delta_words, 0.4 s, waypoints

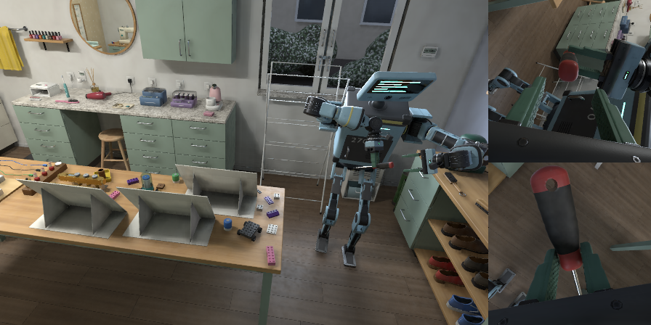R 694 759 1269, 8 85 -51, -73 -30 -61, 26. L 790 697 1186, -66 48 58, -12 -83 54, 56. Base. Camera 1057, 2 52 86, 100 -3 0

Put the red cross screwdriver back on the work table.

R near 2 tipaway 0 close 26 L down 1 near 2 tipaway 0 B587497500
